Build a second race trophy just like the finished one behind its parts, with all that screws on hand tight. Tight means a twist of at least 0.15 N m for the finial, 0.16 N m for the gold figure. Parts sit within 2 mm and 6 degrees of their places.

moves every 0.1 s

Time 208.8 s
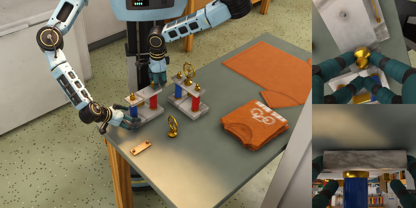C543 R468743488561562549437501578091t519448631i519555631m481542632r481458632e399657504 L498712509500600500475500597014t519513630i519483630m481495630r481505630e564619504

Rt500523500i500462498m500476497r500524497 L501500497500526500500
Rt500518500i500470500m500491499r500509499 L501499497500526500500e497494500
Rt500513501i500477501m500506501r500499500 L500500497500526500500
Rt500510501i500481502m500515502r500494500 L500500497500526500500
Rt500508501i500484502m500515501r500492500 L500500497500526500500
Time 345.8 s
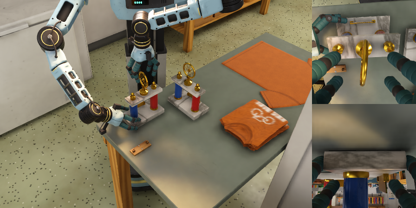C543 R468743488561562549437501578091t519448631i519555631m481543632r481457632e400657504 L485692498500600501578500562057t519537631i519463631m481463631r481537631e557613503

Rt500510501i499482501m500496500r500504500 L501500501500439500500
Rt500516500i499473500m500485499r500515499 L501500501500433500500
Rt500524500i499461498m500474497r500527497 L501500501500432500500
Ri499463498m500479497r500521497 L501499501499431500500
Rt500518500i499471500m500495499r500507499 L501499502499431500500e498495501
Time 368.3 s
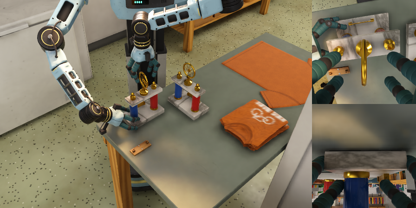C543 R468743488561562549437501578090t519448631i519555630m481532632r481464632e400657504 L485692498500600501586500550057t519536631i519463631m481464631r481537631e557613503

Rt500506501i500488502m500512500r500493500 L501500501500476500500e500497500
Rt500505501i500489501m500509499r500493500 L501500501500459500500
Ri500490501m500506499 L501500501500444500500
Rt500508501i500485502m500499500r500501500 L501500502500435500500
Rt500514501i500477501m500489500r500511500 L501500502499432500500
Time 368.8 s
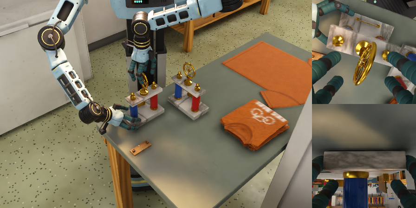C543 R468743488561562549437501578091t519447631i519555631m481545632r481456632e400657504 L485692498500600501546499589057t519536631i519463631m481463631r481537631e556613503

Rt500521500i500466499m500478498r500522498 L502499502499431500500e500495501
Rt500523499i500464498m500478497r500522497 L502499502499431500500
Rt500518500i500472500m500492499r500508499 L501499501500431500500
Rt500512501i500477501m500506501r500499500 L501499501500431501500
Rt500509501i500481502m500514502r500494500 L500500501500431500500
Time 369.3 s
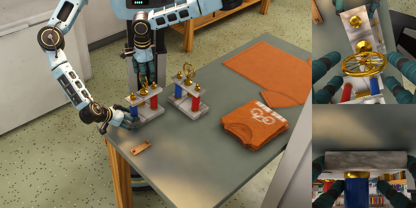C543 R469743488561562549437500578090t519449630i519556630m481527631r481466632e400657504 L484692498500600500454500589057t519536631i519463631m481463631r481537631e556611503

Rt500507501i500484502m500515501r500492500 L501500502499432500500
Rt500506501i500487502m500512501r500492500 L501500501500432500500e497494501
Rt500506501i500489501m500509500r500493500 L501499501500431500500
Rt500505501i500491502m500507500r500494500 L501499501500431500500
Rt500507501i500488502m500503500r500498500 L501499501500433500500
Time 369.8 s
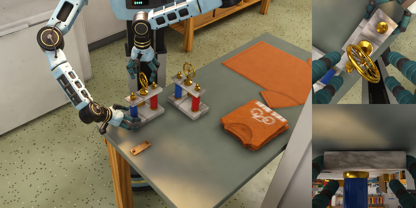C543 R468743488561562549437501578091t519447631i519555630m481544632r481456632e400657504 L484692498500600500401500513057t519536631i519463631m481463631r481537631e556609504

Rt500511501i500481502m500494500r500506500 L501500501500437500500
Rt500517500i500471500m500483499r500517499 L501500502500448500500
Rt500525499i500459497m500472496r500528496 L501500502500466500500
Rt500522500i500464499m500481498r500519498
Rt500516501i500473500m500499500r500504500
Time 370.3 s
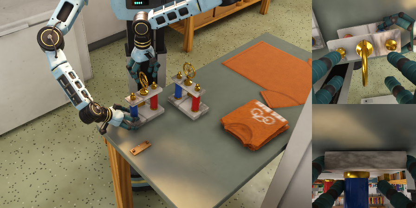C543 R468743488561562549437500578089t519450630i519555631m481523630r481467632e400657504 L484693497500600500413500451057t519536631i519463631m481463631r481537631e555608504

Rt500511501i500478501m500513502r500497500 Lt500490500i500511500m500510500r500489500
Rt500509501i500482501m500517502r500494500 Lt500495500i500507500m500507500r500493500
Rt500507501i500485502m500515501r500493500 Li500503500m500503500r500497500
Rt500506501i500488501m500512500r500493500 Lt500496500i500505500m500505500r500495500
Rt500506501i500490501m500509499r500493500 Lt500493499i500511498m500510498r500490498
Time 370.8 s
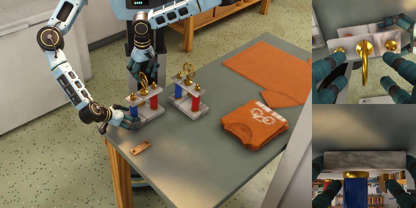C543 R468743488561562549437501578091t519448631i519555631m481540632r481460632e400657504 L484692497500600500414500450044t519530631i519470631m481470631r481530631e555608504

Rt500505501i500491501m500507499r500494500 Lt500497500i500503500m500503500r500497500
Rt500508501i500485502m500499500r500501500 Lt500495499i500508498m500508498r500492498
Rt500512501i500479501m500491500r500509500 Lt500500501i500498501m500499501r500501501
Rt500519500i500469500m500481499r500519499 Lt500491501i500509501m500509501r500491501
Rt500521500i500466499m500480498r500520498 Lt500490501i500510501m500510501r500490501
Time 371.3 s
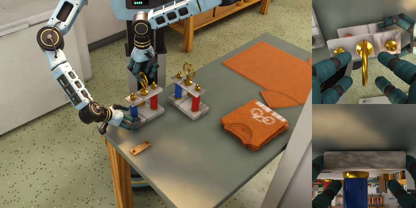C543 R468743488561562549437501578090t519448631i519554630m481537632r481464632e400657504 L484692497500600500413500450030t519524631i519477631m481477631r481523631e555608504

Rt500516501i500474501m500492500r500507500 Lt500488500i500511500m500511500r500489500
Rt500512501i500479501m500505501r500498500 Lt500495499i500507498m500507498r500493498
Rt500509501i500483501m500513501r500494500 Lt500496500i500503500m500503500r500497500
Rt500507501i500486502m500513501r500493500 Lt500495498i500508497m500508497r500492497
Rt500506501i500488502m500511500r500493500 Lt500488495i500518492m500517492r500483492
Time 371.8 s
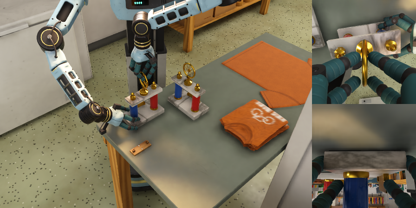C543 R468743488561562549437501578091t519448631i519555630m481537632r481462632e400657504 L484692497500600500413500450006t519512631i519489630m481489630r481512630e555608504

Rt500505501i500490502m500509500r500493500 Lt500486494i500521490m500520490r500479490
Ri500490501 L501499501500506500500t500491496i500514493m500513494r500485493
Rt500508501i500485502m500499500r500501500 L501498501500518500500i500513494m500512495
Rt500514501i500476501m500489500r500511500 L501498501500534500500t500493497i500512494m500511495r500487494
Rt500522500i500465499m500476498r500523498 L501498502500550500500
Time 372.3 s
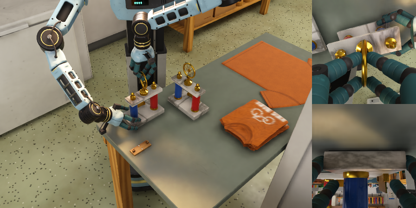C543 R468743488561562549437501578091t519448631i519555631m481542632r481459632e399657504 L484693497500600500407500464002t519509630i519491630m481492629r481510630e555608504

Rt500526499i500459497m500473496r500527496 L501498502500562500500i500511495m500510496r500488495
Rt500521500i500467499m500488498r500512498 L501498502500569500500t500494497e501503499
Rt500514501i500475501m500506501r500501500 L501498502499571500500i500510495m500509496
Rt500510501i500479501m500516502r500496500 L501498502499572501500t500495498m500508496r500489495
Rt500508501i500483502m500517502r500493500 L501499502500568501500i500510496m500507497
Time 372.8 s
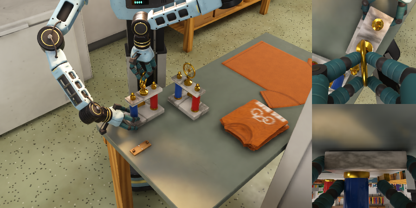C543 R468743488561562549437501578090t519449631i519555630m481529631r481465632e400657504 L484692498500600499414500551002t519508629i519489630m481493629r481512631e556610503

Rt500507501i500486502m500514501r500492500 L501499501500559500500i500512495
Rt500506501i500488502m500511500r500493500 L501499501500545500500t499498499r500486494
Rt500505501i500490502m500508500r500494500 L501500501500528500500t500499500m500504498
Rt500506501i500488502m500504500r500497500 Lt500506503i500507498m500490504r500492498
Rt500509501i500480502m500496500r500504500 Li500510498m500487505r500490498
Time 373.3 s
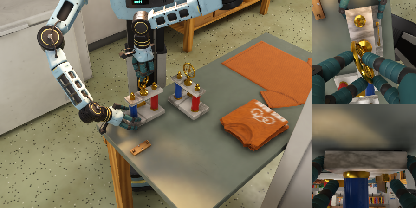C543 R468743489562562549437500578092t519449631i519557630m481545632r481456632e400657504 L484692498499600499454500589010t519506629i519480633m481497628r481520633e556611503

Rt499514500i500471500m500486499r500514499 Li500513497r500488497
Rt499522500i500459498m500475497r500525497 Li500515497m500496502r500486497
Rt500519500i501465499m500482498r500518498 Lt500507500i500511496m500495500r500490496
Rt500514501i501474501m500498500r500503500 Lt500519500i500499496m500484499r500503497
Rt500510501i501479501m500511501r500497500 Lt500523500i500491496m500479499r500511497
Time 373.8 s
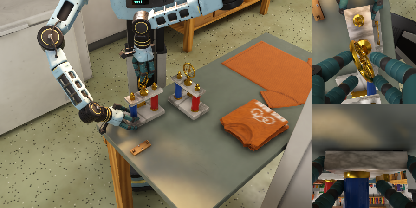C543 R468743489562562549438500578090t519450631i519556630m481524631r481467632e400657504 L484692498499600500456500590023t519518631i519478632m481482632r481521632e556611503

Rt500507501i500482502m500516501r500493500 Li500489496r500513497
Rt500506501i500485502m500514501r500492500 Li500488498r500512499
Rt500505501i500487502m500511500r500492500 Li500492500m500496500r500507500
Rt500504501i500488502m500508500r500493500 Li500496502r500503501
Ri500489501m500506499r500494499
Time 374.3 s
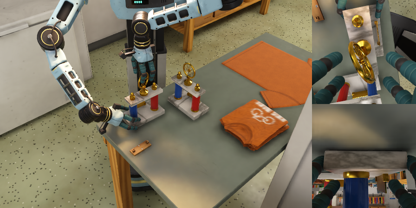C543 R468743489562562549437500578092t519449631i519557630m481543632r481457632e400657504 L484692498499600500458500591053t519535631i519465630m481465631r481535630e556611503

Rt500506501i500483502m500499500r500501500 L501500501
Rt500511500i500475501m500490500r500510500
Rt500519500i500465500m500479499r500521499
Rt500520500i500463499m500478498r500522498
Rt499515500i501472500m500492499r500508499
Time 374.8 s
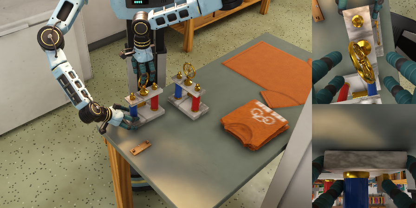C543 R468743489562562549437500578090t519450631i519556630m481529631r481467632e400657504 L484692498499600500458500591054t519535631i519465631m481465631r481535631e556611503

Rt500508501i500484502m500503501r500502500
Rt500500501i500498500m500509501r500499500
Rt500497500i500501500m500510501r500497500
Rt500496500i500503500m500509500r500495500
Rt500491500i500507501m500516500r500485500
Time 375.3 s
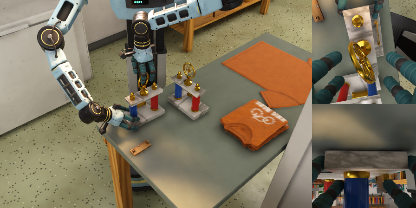C543 R468743489562562549437501578095t519448631i519559630m481534632r481465632e400657504 L484692498500600500458500591054t519535631i519465631m481465631r481535631e556611503

Rt500486500i500510501m500530500r500471500
Rt500489500i500507501m500526499r500474499
Rt500496500i500502500
hold
Ri500497500
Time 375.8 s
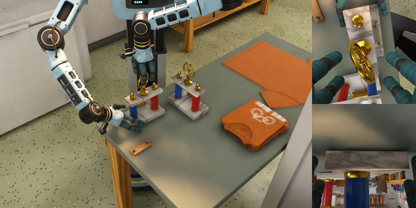C543 R468743488561562549437501578112t519435631i519567631m481564631r481436631e400657504 L484692498499600500458500591054t519535631i519465631m481465631r481535631e556611503

R499498500 L501497501
R496494497 L501493501
R490489493 L501486501
R485482488 L501479501
R481476485 L501473502
